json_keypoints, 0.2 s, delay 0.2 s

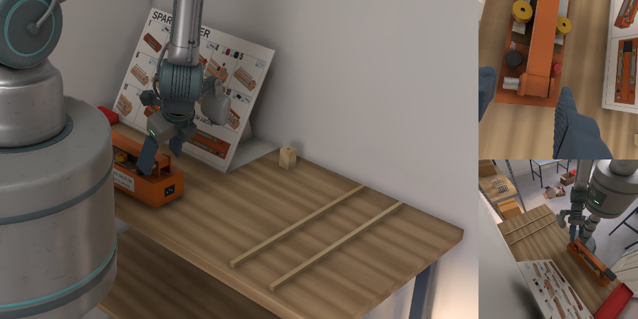R 450 174 118, 25 45 -86, 96 -1 27, 65. Base. Camera -418 -1043 895, 58 67 -47, 77 -64 4
{"arm": {"points": [420.3, 119.5, 220.4, 409.1, 174.2, 106.0, 491.0, 173.4, 129.3]}, "base": [0.0, 0.0, 0.000]}

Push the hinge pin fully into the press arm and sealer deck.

{"arm": {"points": [419.2, 122.9, 213.6, 408.0, 177.6, 99.1, 490.0, 176.8, 122.4]}, "base": [0.0, 0.1, 0.000]}
